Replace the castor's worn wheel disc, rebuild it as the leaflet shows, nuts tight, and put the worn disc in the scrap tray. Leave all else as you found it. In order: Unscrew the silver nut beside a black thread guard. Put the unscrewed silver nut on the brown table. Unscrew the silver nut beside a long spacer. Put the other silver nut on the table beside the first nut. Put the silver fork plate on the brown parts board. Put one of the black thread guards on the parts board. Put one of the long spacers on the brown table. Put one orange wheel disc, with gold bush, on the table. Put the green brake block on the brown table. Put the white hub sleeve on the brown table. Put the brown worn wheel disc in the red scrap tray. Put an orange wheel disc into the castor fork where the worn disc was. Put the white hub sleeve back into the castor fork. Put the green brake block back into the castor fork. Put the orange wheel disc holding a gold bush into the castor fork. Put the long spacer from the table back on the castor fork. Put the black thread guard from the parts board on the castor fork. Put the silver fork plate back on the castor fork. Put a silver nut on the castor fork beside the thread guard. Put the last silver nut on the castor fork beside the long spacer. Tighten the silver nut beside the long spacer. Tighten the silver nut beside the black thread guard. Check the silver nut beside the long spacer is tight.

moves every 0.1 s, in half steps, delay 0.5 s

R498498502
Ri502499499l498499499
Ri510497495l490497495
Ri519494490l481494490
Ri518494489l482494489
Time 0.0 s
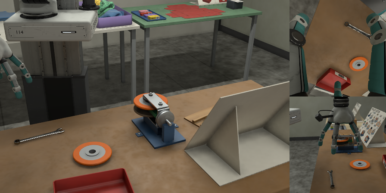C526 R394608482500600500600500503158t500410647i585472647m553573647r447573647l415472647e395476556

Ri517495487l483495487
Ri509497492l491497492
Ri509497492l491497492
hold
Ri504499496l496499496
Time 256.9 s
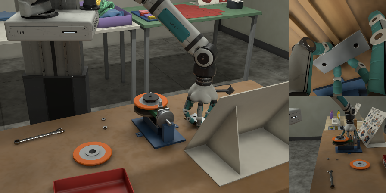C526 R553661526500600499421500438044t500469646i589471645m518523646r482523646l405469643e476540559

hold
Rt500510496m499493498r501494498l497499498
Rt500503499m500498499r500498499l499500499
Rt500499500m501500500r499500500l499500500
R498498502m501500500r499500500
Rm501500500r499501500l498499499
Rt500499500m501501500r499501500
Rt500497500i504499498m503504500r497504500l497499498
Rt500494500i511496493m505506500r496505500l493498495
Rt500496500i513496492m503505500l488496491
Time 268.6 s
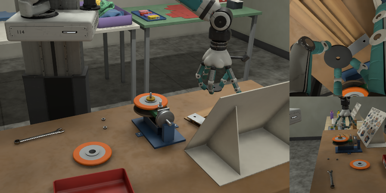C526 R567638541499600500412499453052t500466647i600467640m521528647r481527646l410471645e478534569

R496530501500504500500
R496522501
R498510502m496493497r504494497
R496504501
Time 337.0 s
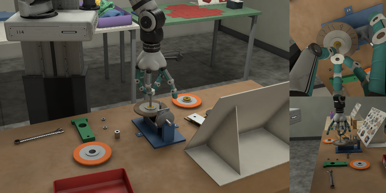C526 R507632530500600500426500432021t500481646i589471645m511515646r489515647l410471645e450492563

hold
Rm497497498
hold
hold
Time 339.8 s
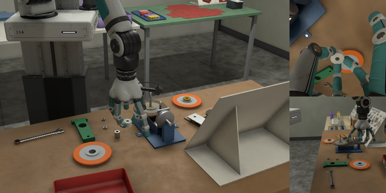C526 R488643483500600500407500464021t500481647i589471645m511515646r489514646l412471645e443506538

R499524504
R499516506
R499506504498500500500
hold
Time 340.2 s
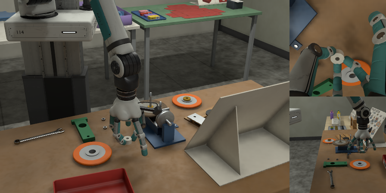C526 R488656483500600500405500468021t500481647i589471645m512515646r489514646l412471645e446515534

hold
hold
R498500502
hold
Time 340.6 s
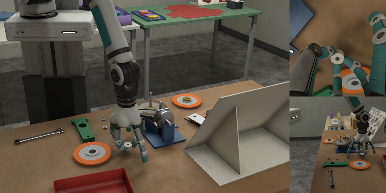C526 R488660483500600500405500468021t500481647i589471645m512515646r489514646l412471645e447518533

R498502502
R498502502
R498502502
R498502502
R498502502
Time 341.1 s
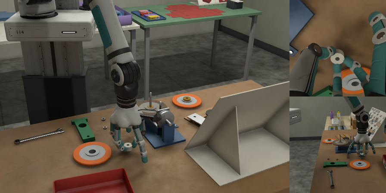C526 R488661484500600500405500468021t500481647i589471645m512515646r489514646l412471645e447518533

R498502500
R498502500
R498504502
R497504504
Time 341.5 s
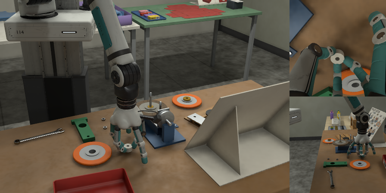C526 R488662483500600500405500468021t500481647i589471645m512515646r489514646l412471645e447519532

R497504504t500511494m497497498r507488492
R497502504
R498504502
hold
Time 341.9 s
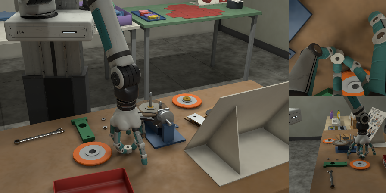C526 R488663483500600500405500468021t500481647i589471645m512515646r489514646l412471645e448520532

R498496502
hold
R498498502
hold
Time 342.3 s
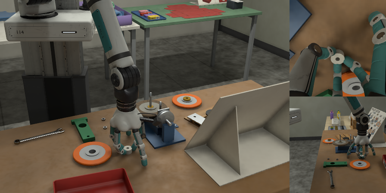C526 R488664483500600500405500468021t500481646i589471645m512515646r489514646l412471645e448520532

hold
hold
Rt500507496m498498499r505491495
Rt500502499m499499500r502497499
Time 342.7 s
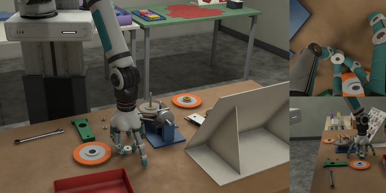C526 R488664483500600500405500468021t500481646i589471645m512515646r489514646l412471645e448520532

Rt500499500m500501500r500501500
Rm500501500
Rm501501500r499500500
Rt500499500m501501500r499501500
Rt500497500i502499499m502503500r498503500l498500499
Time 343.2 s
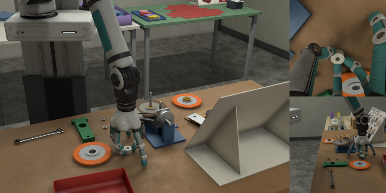C526 R488664483500600500405500468022t500480646i589471645m512515646r489514646l412471645e448520532

Rt500492499i510497495m504506500r495507499l490497495
Rt500494500i516495491r496506500l484495491
hold
Ri512496491l488496492
Ri509497492l491497492
Ri507497494l493498494
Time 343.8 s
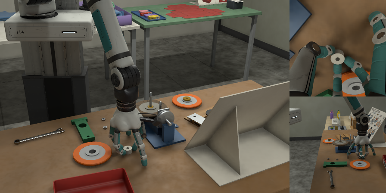C526 R488664483500600500405500468031t500475647i592470644m514519646r486518646l408470644e448520532

hold
Ri502499498
Rl499500499
R498494502
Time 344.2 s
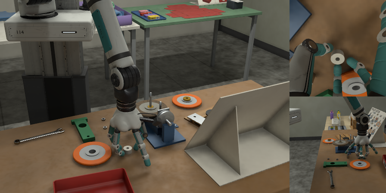C526 R488664483500600500405500468039t500472647i608465633m517522646r484522646l392465633e448520532

R495488503
R495478503i501500500
R497468504t500498500m501502501r499502500
R500460502t500495500m503505501r497505500
R500452500t500498500m501502500r499502500
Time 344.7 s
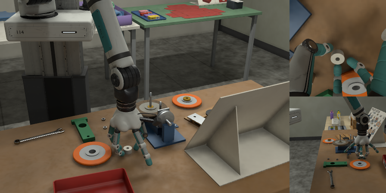C526 R488663483500600500405500468040t500472647i612463629m517522646r484522646l388464629e448520532

R498440498500498500500t500497500m502503500r498503500
R494430499500494500500t500499500
R496424501500492500500t500495500m503504500r497504500
R499422508502490500500t500493500m504506500r495506500
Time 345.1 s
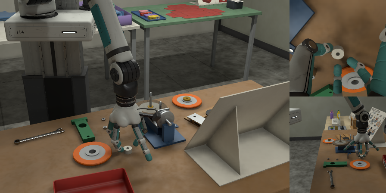C526 R488658484500600500405500468044t500470647i613463629m518524647r483524646l388464629e446515533

R506422517502486500500t500490500m506508500r494508500
R510424528500486500500t500490500m506509500r493509500
R516438545500486502500t500489500m507509500r493509500
R522452560500486502500t500489500m507509500r493509500
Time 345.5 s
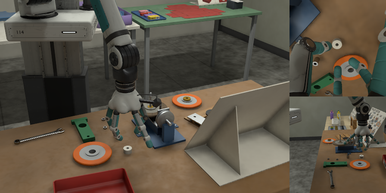C526 R487644483500600499406500465051t500466647i613463629m520527647r480527646l388464629e443506537

R528470571500486500500t500489500m507509500r493510500
R530484575500486500500t500489500m507510500r493510500
R530492577502486500500t500489500m507510500r493510500
R530494577502486500500t500489500m507510500r494509500
